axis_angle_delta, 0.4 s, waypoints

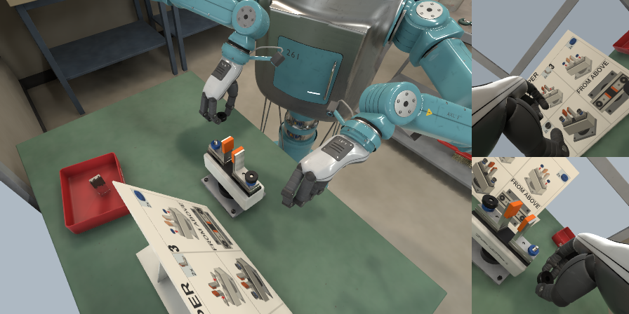R 478 -89 153, -1 0 -100, 96 -29 -1, 19, tips 15 28 123, 21 62 124, 4 62 125. L 627 174 193, 42 -5 -90, -84 34 -41, 24, tips 17 -20 107, 16 -74 108, 6 -44 75. Base. Camera 885 196 622, -53 -31 -79, -52 86 1

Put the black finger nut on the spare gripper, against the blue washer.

right position: 5.2 2.1 1.8; rotation: 0.00 -0.03 1.00 12.1; gripper: 0.4; thumb: 0.2 2.4 -0.9; index: -0.1 -1.5 -0.6; middle: 0.0 -0.8 -0.4
left position: 0.0 0.0 0.0; gripper: 2.4; thumb: 0.0 0.0 0.0; index: 0.0 -0.1 0.1; middle: 0.0 0.0 0.0
